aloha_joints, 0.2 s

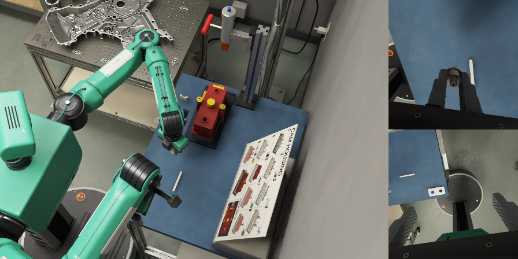R joints 126 15 -79 77 -57 115 -107, 500 -18 524, 0 0 -100, 0 -100 0, 110. L joints 85 73 -82 130 91 -93 128, 426 328 135, 0 -1 -100, 95 -32 0, 17. Torso joints 623. Base. Camera 747 -351 1672, -16 45 -88, 94 34 1
[1.487, 1.277, -1.437, 2.273, 1.589, -1.621, 2.237, 0.16, 2.208, 0.254, -1.386, 1.340, -0.999, 2.003, -1.868, 1.00, 0.623, 0.000, 0.000, 0.000]

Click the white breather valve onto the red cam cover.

[1.490, 1.348, -1.411, 2.174, 1.599, -1.645, 2.155, 0.00, 2.207, 0.254, -1.386, 1.340, -0.999, 2.003, -1.868, 1.00, 0.623, 0.000, 0.000, 0.000]
